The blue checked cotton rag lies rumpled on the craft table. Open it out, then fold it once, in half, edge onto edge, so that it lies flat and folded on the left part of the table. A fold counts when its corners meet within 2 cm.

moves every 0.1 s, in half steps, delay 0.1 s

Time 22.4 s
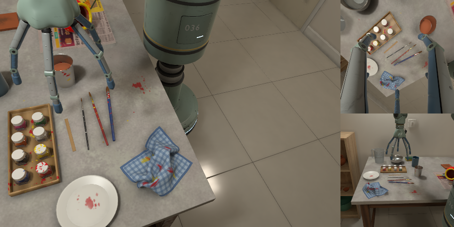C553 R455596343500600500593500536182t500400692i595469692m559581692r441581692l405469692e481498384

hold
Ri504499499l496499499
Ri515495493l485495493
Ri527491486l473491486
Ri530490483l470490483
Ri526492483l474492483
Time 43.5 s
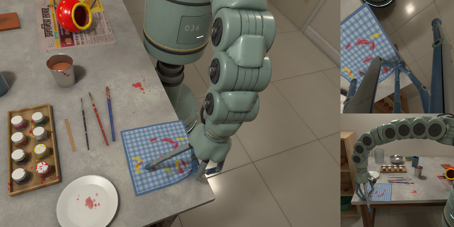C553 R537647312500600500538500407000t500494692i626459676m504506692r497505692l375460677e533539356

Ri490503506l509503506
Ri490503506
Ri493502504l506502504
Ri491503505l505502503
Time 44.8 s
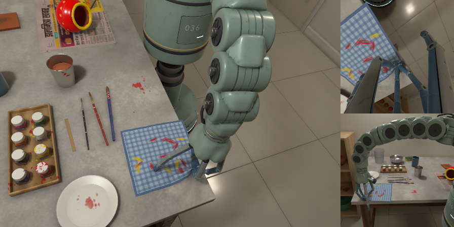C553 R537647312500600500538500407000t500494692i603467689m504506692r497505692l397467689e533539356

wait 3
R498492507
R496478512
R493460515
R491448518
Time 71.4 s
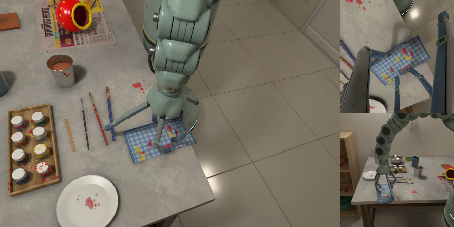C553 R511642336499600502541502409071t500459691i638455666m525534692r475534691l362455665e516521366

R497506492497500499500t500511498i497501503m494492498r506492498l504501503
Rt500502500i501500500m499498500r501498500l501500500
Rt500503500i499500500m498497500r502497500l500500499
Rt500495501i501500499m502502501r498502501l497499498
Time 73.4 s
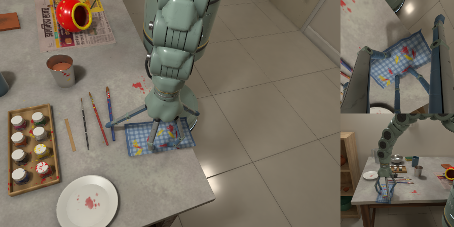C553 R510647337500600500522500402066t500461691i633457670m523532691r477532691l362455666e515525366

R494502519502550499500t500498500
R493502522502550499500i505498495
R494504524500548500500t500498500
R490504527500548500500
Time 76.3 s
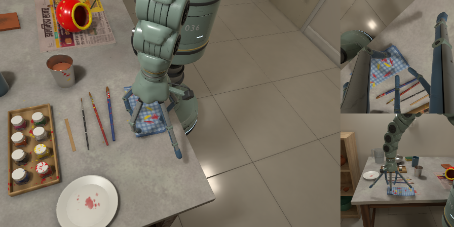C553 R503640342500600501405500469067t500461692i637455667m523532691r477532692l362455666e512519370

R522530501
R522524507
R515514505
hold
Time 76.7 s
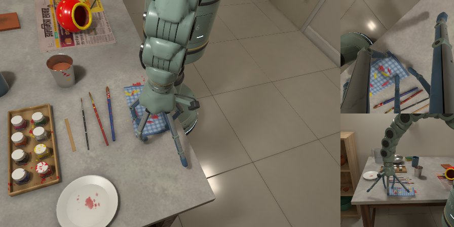C553 R508646341500600501405500469067t500461692i637455667m523532691r477532692l362455666e515523369

R501502502
hold
hold
R500492500
R499478503
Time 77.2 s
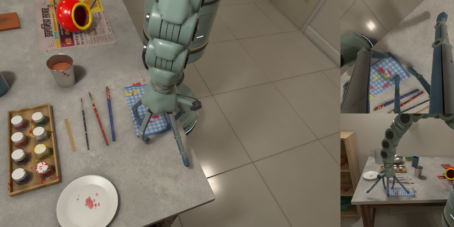C553 R509647342500600500405500469067t500461692i637455667m523532691r477532692l362455666e516524369

R493464515
R486460533
R474472554
R465490574
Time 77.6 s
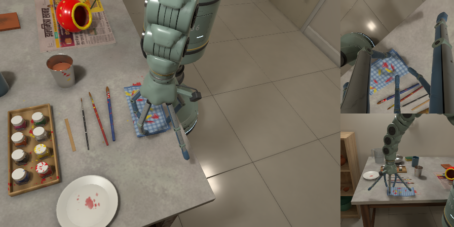C553 R507640345500600499405500469067t500461692i637455667m523532691r477532692l362455666e515517372

R459498582
R460500584
R459500582
R459498582
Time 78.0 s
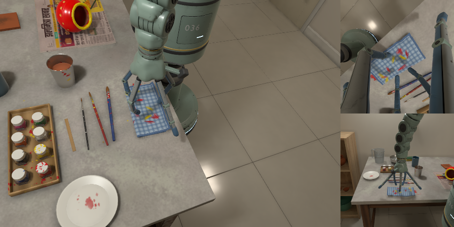C553 R500639360501600499405500469067t500461692i637455667m523532691r477532692l362455666e507512380

R461500582
R464504577
R478514559
R497524539
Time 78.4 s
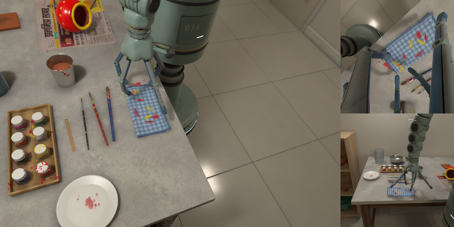C553 R491639379501600499405501469067t500461692i637455667m523532691r477532692l362455666e496509390

R512530521
R519526510
R519520506
R514516504
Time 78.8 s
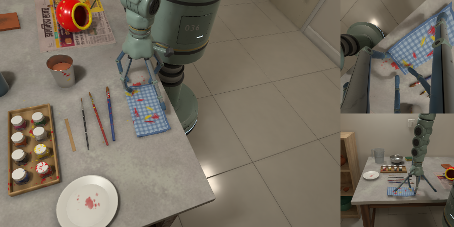C553 R493645385501600500405501469067t500461692i637455667m523532691r477532692l362455666e495514390

R508508504
hold
R503502501
hold
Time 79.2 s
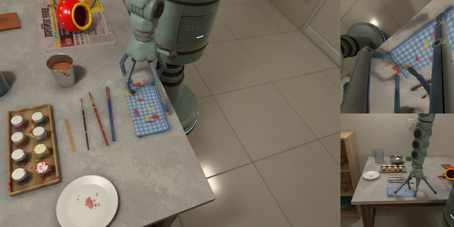C553 R495647386500600500405500469067t500461692i637455667m523532691r477532692l362455666e497516389

hold
hold
R501488502
R502474499
R508456493
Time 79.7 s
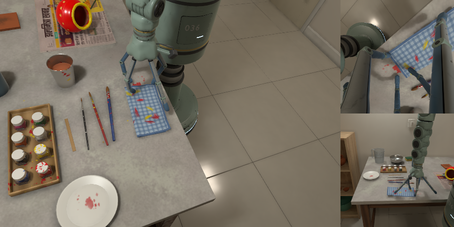C553 R495646386500600500405500469067t500461692i637455667m523532691r477532692l362455666e497515390

R515442484
R532440472
R545450465
R537464466
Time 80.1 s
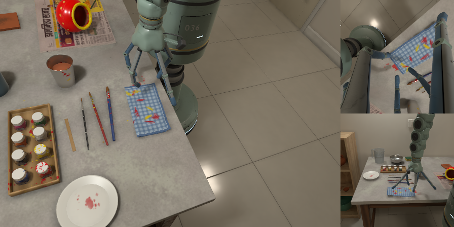C553 R499635383500600500405500469067t500461692i637455667m523532691r477532692l362455666e504505392

R524476477
R511490488
hold
hold
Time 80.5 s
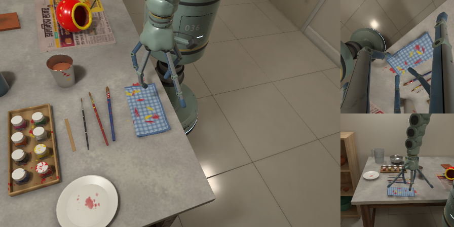C553 R505629377500600500405500469067t500461692i637455667m523532691r477532692l362455666e512500391

hold
R503492497t500497500m501502500r498502500
R506480494t500492500m505506500r495507500
R511464488t500487500m508511500r492511500
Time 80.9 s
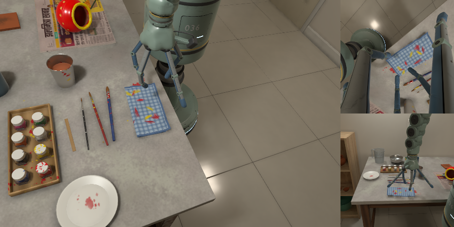C553 R505629377500600500405500469067t500460692i637455667m523532691r477532692l362455666e512500391

R515450484t500484500m510513500r490513500
R518440479t500483500m510514500r490514500
R518438479t500483500m510514500r490514500
R517440477t500483500m510514500r490514500
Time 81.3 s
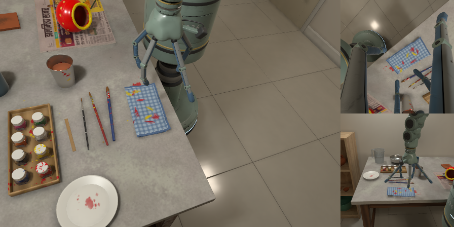C553 R508619374500600500405500469105t500441692i637455667m534547692r466547692l362455666e517492394

R516444479t500484500m510514500r490514500
R512458485t500484500m510514500r490514500
R508474493t500484500m510514500r490514499
Rt500487500m510514499r490514499
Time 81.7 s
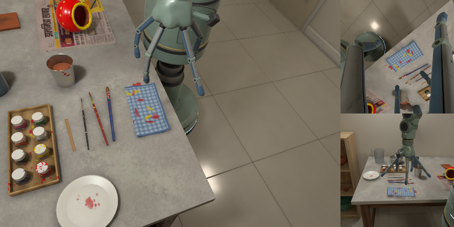C553 R511606370500600500405500469156t500416692i637455667m549568692r451568692l362455666e523485398

R501496497t500491501m508511500r492511500
R499500498t500491500r496506500
Rt500495499
hold
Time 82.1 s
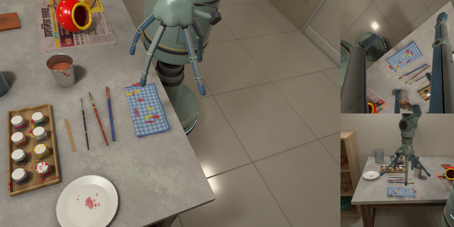C553 R512606369500600500405500469182t500401692i637455667m559581692r441581692l362455666e523484398

hold
hold
hold
hold
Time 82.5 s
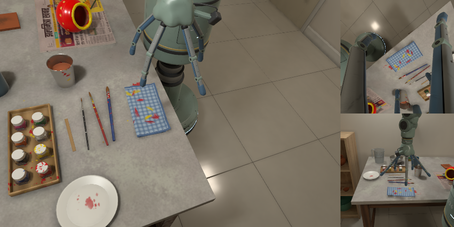C553 R512606369500600500405500469182t500400691i637455667m559581692r441581692l362455666e523484398

hold
hold
hold
hold
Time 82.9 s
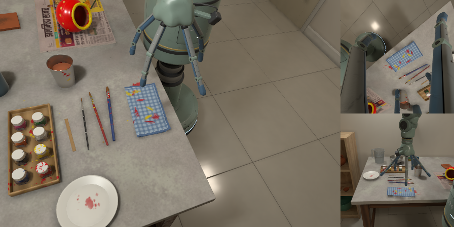C553 R512606369500600500405500469182t500400691i637455667m559581692r441581692l362455666e523484398

done
